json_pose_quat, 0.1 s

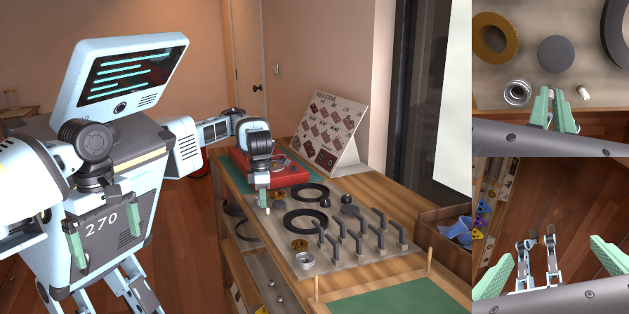R 352 -175 1110, 0 0 -100, 0 -100 0, 110. L 314 396 931, 0 0 -100, 60 -80 0, 9. Base. Camera 929 -491 1479, -59 74 -33, 79 60 -8
{"right": {"position": [0.352, -0.175, 1.110], "rotation": [0.000, -1.000, 0.000, 0.000], "gripper": 0.110}, "left": {"position": [0.314, 0.396, 0.931], "rotation": [0.001, -0.949, -0.315, 0.000], "gripper": 0.009}, "base": [0.000, 0.000, 0.000]}

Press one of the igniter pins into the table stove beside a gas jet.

{"left": {"position": [0.314, 0.396, 0.942], "gripper": 0.000}}
